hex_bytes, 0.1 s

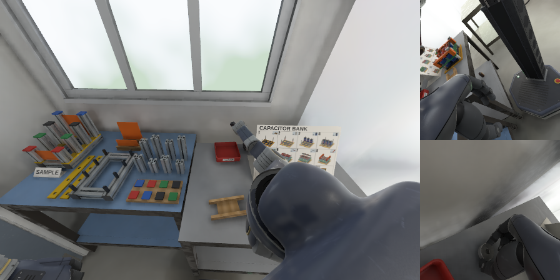R 257 637 704, 0 100 0, 88 0 48, 13, tips 15 26 124, 15 65 125, 7 44 67, -10 40 59, -21 40 54. L -331 491 23, 0 100 0, -100 0 -1, 40, tips 15 -19 124, 24 -74 125, 6 -74 126, -10 -40 66, -21 -39 60. Base. Head -43 39. Camera 654, 0 63 78, 100 0 0

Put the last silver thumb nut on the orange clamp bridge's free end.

7FD7FF7DD800800800FF48008008008008008008018007EE8018057F180080080080080080080080080095B800800800800800800800800800800800800800800800800800800800800
